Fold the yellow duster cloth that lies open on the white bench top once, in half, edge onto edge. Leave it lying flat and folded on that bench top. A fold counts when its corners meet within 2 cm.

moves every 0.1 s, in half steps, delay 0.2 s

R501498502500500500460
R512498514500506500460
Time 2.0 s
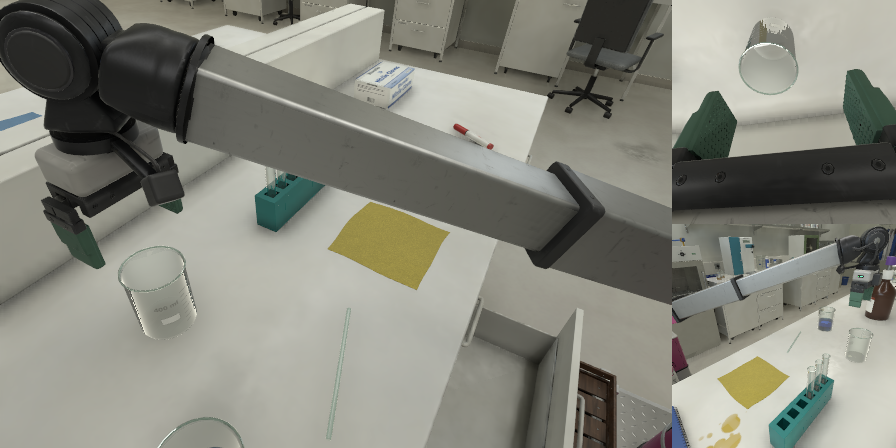C540 R448576335500600500452500413094e472535335

R531500533500512500460
R553504556500522500460
R567508570500528500467
R575510578500534500500
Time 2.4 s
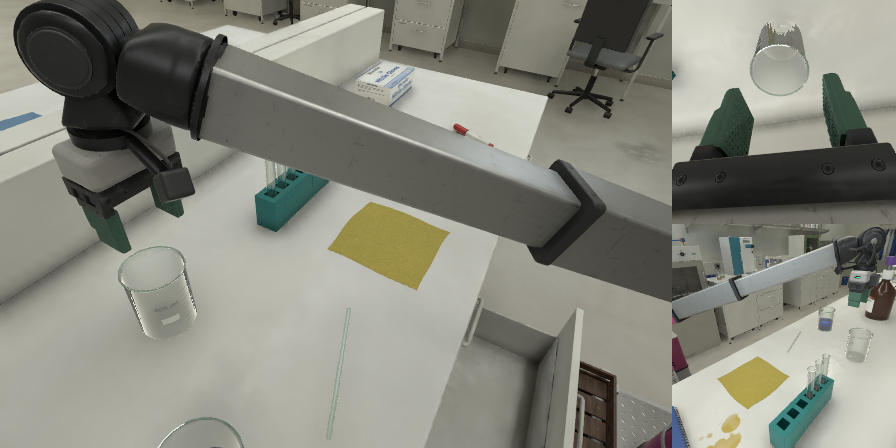C540 R454577340500600500445501417054e477535340

R576512581500536500500
R576514581500538500500
R576516581500538500500
R573518578500538500500
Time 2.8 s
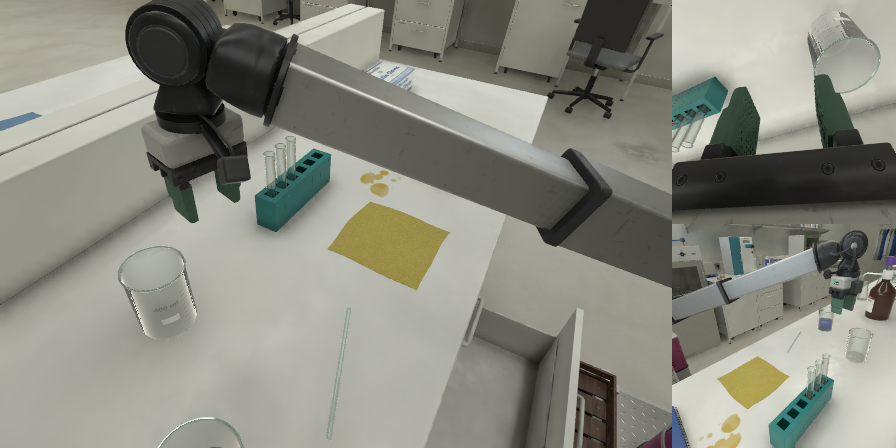C540 R471580358500600500424500435028e492538354

R571520575500538500500
R568522572500538500500
R565522569500540500500
R561524566500540500500
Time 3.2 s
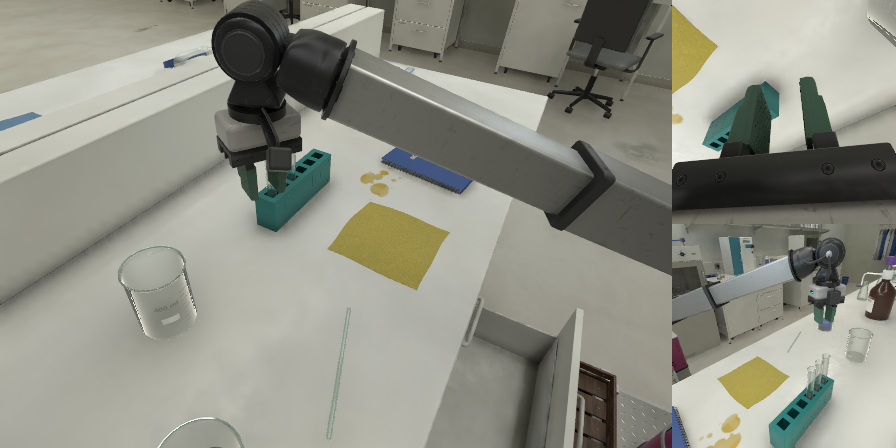C540 R483584370500600500411500454028e507543367

R558524563500538500500
R556526559500538500500
R553528556500538500500
R550530555500538500500
